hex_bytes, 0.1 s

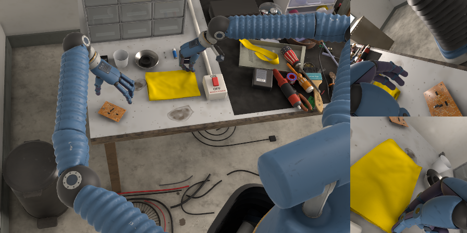R 135 1353 1083, 5 100 0, -100 5 -4, 0, tips 16 32 144, 15 52 142, 6 34 81, -9 31 71. L -167 1280 896, 0 100 1, -97 -1 26, 100, tips 16 -1 146, 24 -122 139, 6 -110 139, -13 -109 129. Camera 1370, 5 84 53, 100 -5 0

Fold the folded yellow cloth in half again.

7F48047F9800800800FFF80080080080080080080080080080080080082A81F8057D97ED88D23E7FB7E18128008008008007EC8078027E27FC
